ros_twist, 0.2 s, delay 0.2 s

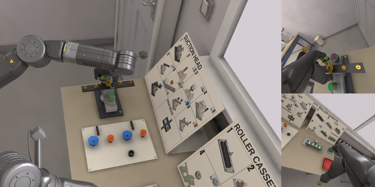R 525 -151 292, 0 0 -100, 100 0 0, 96, tips 15 -12 123, 21 106 124, 4 106 125, -13 107 122, -28 104 102. L 585 411 120, 0 0 -100, 61 -80 0, 32, tips 15 -23 124, 24 -70 125, 7 -70 125, -10 -41 66, -22 -39 60. Base. Camera 567 -392 954, 13 66 -74, 99 -7 11

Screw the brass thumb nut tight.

right_twist: {linear: {x: 0.000, y: 0.000, z: 0.000}, angular: {x: 0.00, y: 0.00, z: 0.00}}
right_gripper: {position: 0.096}
right_thumb: {thumb_x: 0.000, thumb_y: 0.000, thumb_z: 0.000}
right_index: {index_x: 0.000, index_y: 0.000, index_z: 0.000}
right_middle: {middle_x: 0.000, middle_y: 0.000, middle_z: 0.000}
right_ring: {ring_x: 0.000, ring_y: 0.000, ring_z: 0.000}
right_little: {little_x: 0.000, little_y: 0.000, little_z: 0.000}
left_twist: {linear: {x: 0.002, y: -0.005, z: -0.002}, angular: {x: -0.02, y: -0.01, z: -0.10}}
left_gripper: {position: 0.023}
left_thumb: {thumb_x: 0.000, thumb_y: -0.010, thumb_z: 0.000}
left_index: {index_x: -0.003, index_y: 0.013, index_z: 0.000}
left_middle: {middle_x: 0.000, middle_y: 0.013, middle_z: 0.000}
left_ring: {ring_x: 0.000, ring_y: 0.000, ring_z: 0.000}
left_little: {little_x: 0.000, little_y: 0.000, little_z: 0.000}
cmd_vel: {linear: {x: 0.000, y: 0.000}, angular: {z: 0.00}}
